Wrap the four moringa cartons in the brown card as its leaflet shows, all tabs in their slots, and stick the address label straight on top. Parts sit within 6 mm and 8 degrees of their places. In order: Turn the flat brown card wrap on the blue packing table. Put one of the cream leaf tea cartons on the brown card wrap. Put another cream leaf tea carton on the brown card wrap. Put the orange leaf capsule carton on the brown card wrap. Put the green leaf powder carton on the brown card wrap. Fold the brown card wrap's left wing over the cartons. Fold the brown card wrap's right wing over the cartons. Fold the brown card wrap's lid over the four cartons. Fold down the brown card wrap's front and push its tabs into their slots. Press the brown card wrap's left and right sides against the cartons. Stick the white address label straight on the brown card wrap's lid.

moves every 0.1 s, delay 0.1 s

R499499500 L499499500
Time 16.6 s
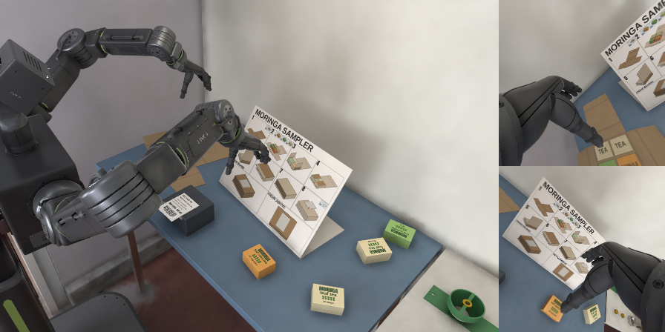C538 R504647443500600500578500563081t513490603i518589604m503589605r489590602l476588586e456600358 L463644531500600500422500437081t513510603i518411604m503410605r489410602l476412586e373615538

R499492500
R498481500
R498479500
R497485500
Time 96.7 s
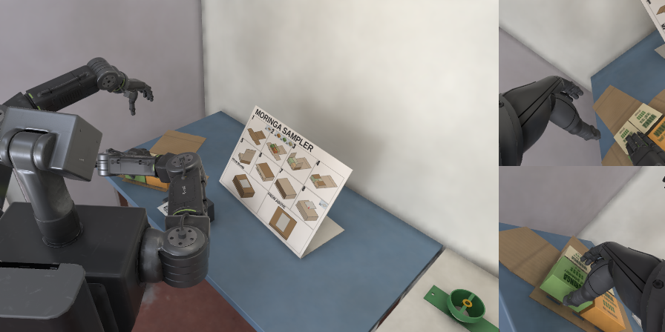C538 R411711517511593536528462588070t513498605i517580606m504580605r490580603l477580590e466661447 L419656527503598519450518415070t513502605i517420606m504419606r490419602l477418589e355630446

hold
R500499499
hold
R499486498e498487501
R498464497e497464502 Le502502501
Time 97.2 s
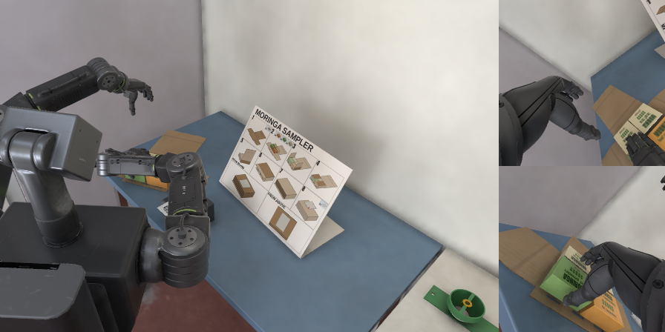C538 R411711517511593536528462588070t513498605i517580606m504580605r490580603l477581590e466660447 L419656527503598519450518415070t513502605i517420606m504419606r490419602l477418589e355630446

R498457497e497457502 Le502503501
R499468497
hold
hold
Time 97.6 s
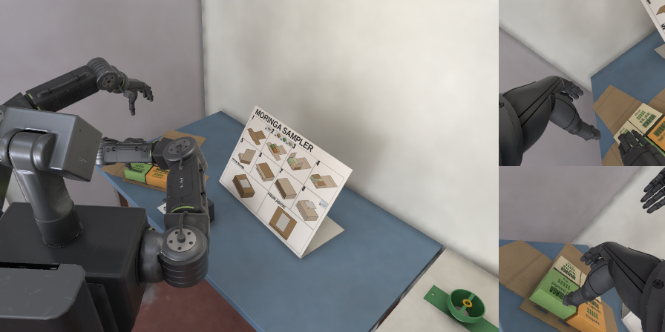C538 R410700516511593536528462588070t513498605i517580606m504580605r490580603l476581589e466649448 L419656527503598519450518415070t513502605i517420606m504419606r490419602l477418589e355631446

hold
R501499499
hold
B505502495
B514505486
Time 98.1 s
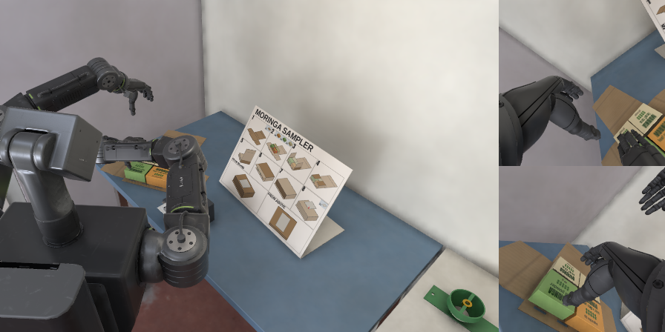C538 R410699516511593536528462588070t513498605i517580606m504580605r490580603l476581589e466649448 L419656527503598519450518415070t513502605i517420606m504419606r490419602l477418589e355631447

B525508476
B534511468
B540513461
B545514456
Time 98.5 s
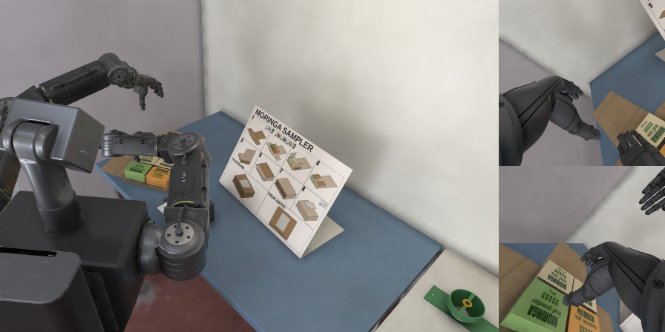C538 R420700529514593535535463586070t513498605i517580606m504580605r490580603l476581589e470649458 L430656539505598518443518420070t513502605i517420606m504419606r490419602l477418589e360631467

B548514453
B548514453
B546514455
B542513459
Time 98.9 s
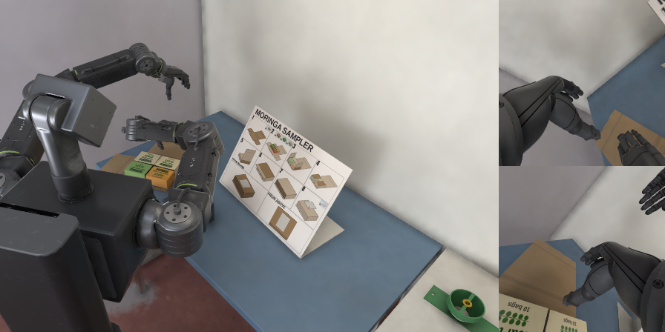C538 R439700549519593532547463580070t513498605i517580606m504580605r490580603l476581589e479649471 L450656558507598518432518429070t513502605i517420606m504419606r490419602l477418589e371631496

B535511465
B527509473
B518506483
B508503493
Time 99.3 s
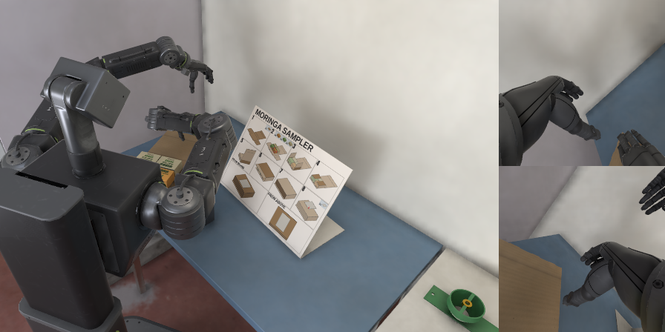C538 R454700561522593530555463575070t513498605i517580606m504580605r490580603l476581589e486649478 L466656568509598517426518436070t513502605i517420606m504419606r490419602l477418589e379630512

hold
hold
hold
hold
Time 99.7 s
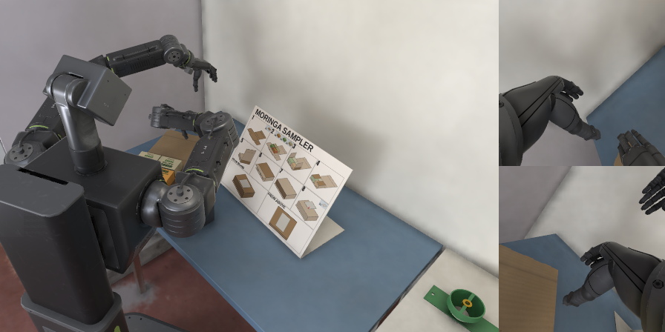C538 R454699561522593530555462574070t513498605i517580606m504580605r490580603l476581589e486649478 L467655568509598517425518436070t513502605i517420606m504419606r490419602l477418589e380630512

hold
Lt500501500i500499500m500504499r500501500
R500498498 Lt500504499i498496499m500520494r500513499l500505502
Lt500506499i496493499m501538477r500538486l502525502
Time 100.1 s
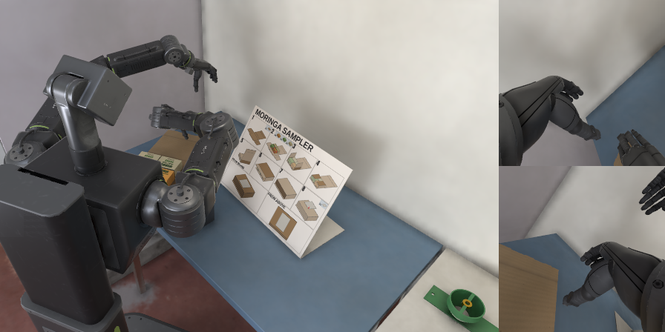C538 R454700561522593530555462575070t513498605i517580606m504580605r490580603l476581589e485649478 L467656569509598517425518436070t513502605i517419606m504422605r490420602l477418589e380631512

Lt500507498i496493498m501537464r502545465l505546487
Lt500506499i498495499m499522468r502531460l505542465
Li496495498m500509479r502511471l501522461
L500499498l502503474
